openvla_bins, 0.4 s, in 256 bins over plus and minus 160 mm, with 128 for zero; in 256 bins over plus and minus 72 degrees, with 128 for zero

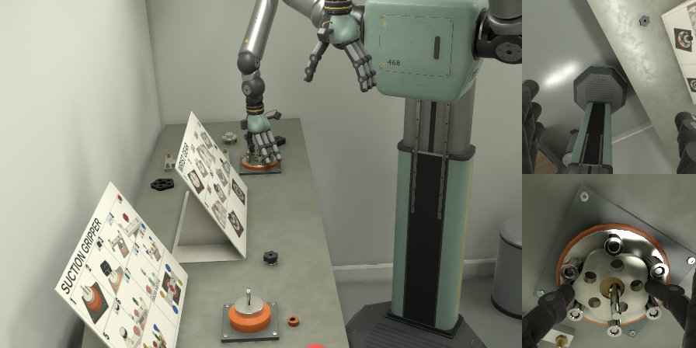R -7 -71 2066, 8 91 41, 56 30 -77, 67, tips 0 -43 145, 23 88 141, 0 42 146, -23 89 140. L 174 -215 1373, 5 91 41, -84 -19 51, 126, tips 0 76 145, 23 -74 147, 0 -74 147, -23 -74 147. Base. Camera 826, -5 -91 -41

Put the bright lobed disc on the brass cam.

128 130 129 128 128 128 105 128 128 128 128 128 128 128 128 128 128 128 128 128 128 128 128 128 128 255 128 128 128 128 128 128 128 128 128 128 128 128 128 128 128
